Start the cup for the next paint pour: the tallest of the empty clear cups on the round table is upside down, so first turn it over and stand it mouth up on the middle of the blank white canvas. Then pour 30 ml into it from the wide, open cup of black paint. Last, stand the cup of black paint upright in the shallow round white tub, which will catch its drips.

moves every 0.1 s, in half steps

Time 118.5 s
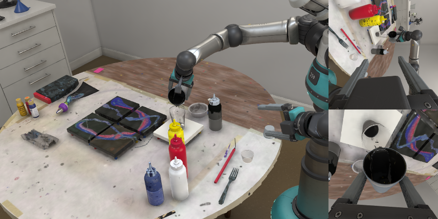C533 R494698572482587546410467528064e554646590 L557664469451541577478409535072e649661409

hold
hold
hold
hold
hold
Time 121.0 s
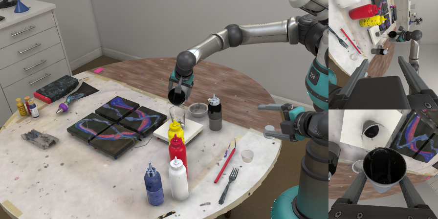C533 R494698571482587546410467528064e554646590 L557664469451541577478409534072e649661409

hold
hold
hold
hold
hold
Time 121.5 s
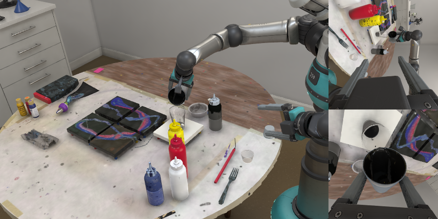C533 R494698571482587546410467528064e554646590 L557664469451541577478409535072e649661409

hold
hold
hold
hold
hold
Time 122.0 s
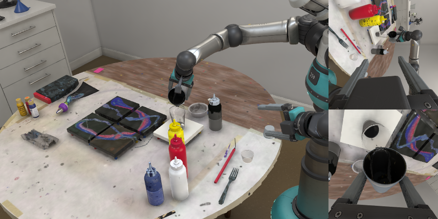C533 R494698571482587546410467528064e554646590 L557664469451541577478409535072e649661409

hold
hold
hold
R500500500498500502500
R500502500494500501500
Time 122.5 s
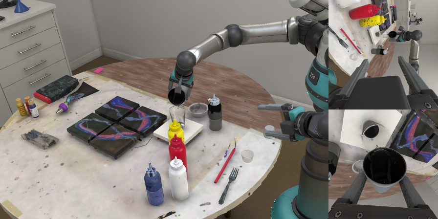C533 R494698571481587545410466528064e555646591 L557664469451541577478409534072e649661409

R502502502486500503500
R502502504479500504500
R502504504473500507500
R502506502469500507500
R500506502467500509500
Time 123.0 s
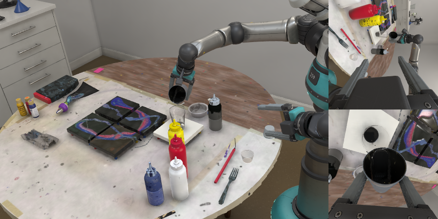C533 R495699572477594527412469535064e559648600 L557664469451541577478409534072e649661409

R500504502465500508500
R500504500465500508504
R498504498467500507500
R498502498473500507500
R500500498477500506500
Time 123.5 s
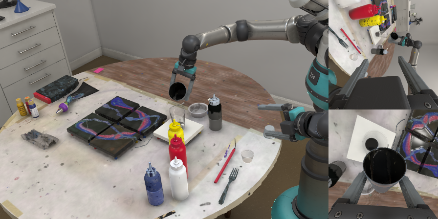C533 R494700572470595499414474544063e568650611 L557664469451541577478409534072e649661409

R500500498483500504500
R498502500490500503500
hold
R500500500498500500500
hold
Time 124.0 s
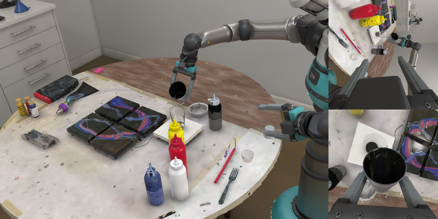C533 R494700572468594490414476546063e570651614 L557664469451541577478409534072e649661409

hold
hold
hold
hold
hold
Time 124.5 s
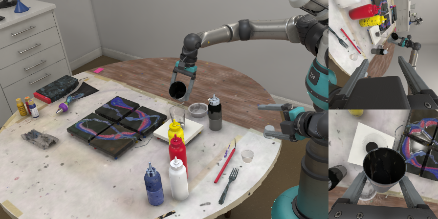C533 R494700572468594490414476546063e570651614 L557664469451541577478409535072e649661409

hold
hold
hold
hold
hold
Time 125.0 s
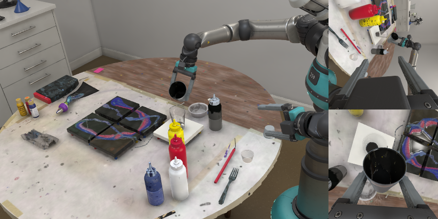C533 R494700572468594490414476546063e570651614 L557664469451541577478409535072e649661409

hold
hold
hold
hold
hold
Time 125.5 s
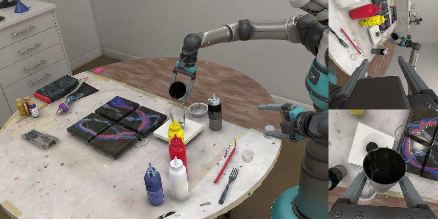C533 R494700572468594490414476546063e570651614 L557664469451541577478409535072e649661409

hold
hold
hold
hold
hold
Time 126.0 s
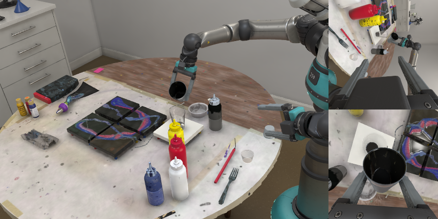C533 R494700572468594490414476546063e570651614 L557664469451541577478409535072e649661409

hold
hold
hold
R502500502496500502500
R502500502492500503500
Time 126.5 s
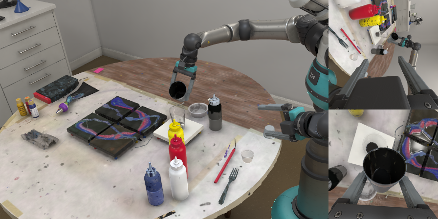C533 R494700572468594489415476546063e571651614 L557664469451541577478409534072e649661409

R504500504490500503500
R503498506485502505500
R503500508483502504500
R507502511479502506500
R507502511477502508500
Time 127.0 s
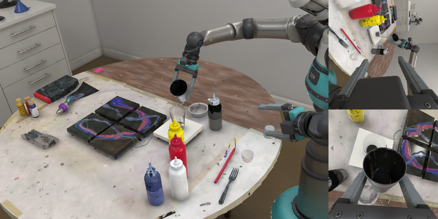C533 R495700574464590476416479550063e577652620 L557664469451541577478409534072e649661409

R511504513475502507500
R513504513475502507500
R514506518475502507500
R518508520473504507500
R520508522473504507500
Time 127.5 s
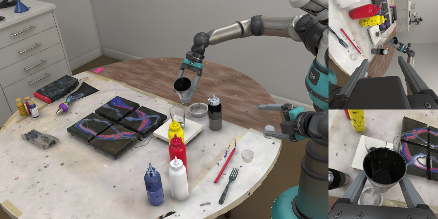C533 R499702578457579457419486557063e588653627 L557664469451541577478409534072e649661409

R524508523475504507500
R527510527475504507500
R531514531473504507500
R535516536473506507500
R536518536475506507500
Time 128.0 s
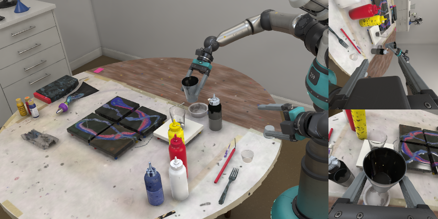C533 R507705586449564442422495563063e602650633 L557664469451541577478409534072e649661409

R533522530479504506500
R526524523485504505500
R515524514492502503500
R507526507
R504530500
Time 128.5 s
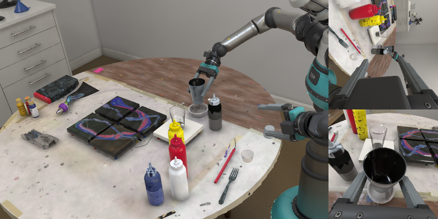C533 R513711591445554436424500565063e606650634 L557664469451541577478409534072e649661409

R504530498
R502524498
R500516500
hold
hold
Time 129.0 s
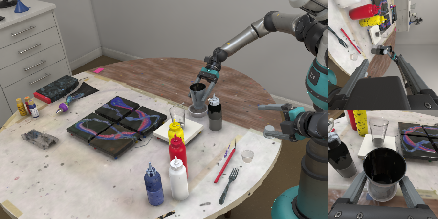C533 R513717591445555436424500565063e606653634 L557664469451541577478409535072e649661409

hold
hold
hold
hold
R500502500
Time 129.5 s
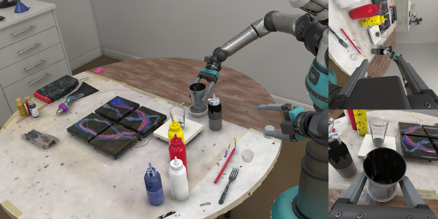C533 R513717591445555436424500565063e606653634 L557664469451541577478409534072e649661409

R500506500
R500512498
R498516498
R498520500
R500522502
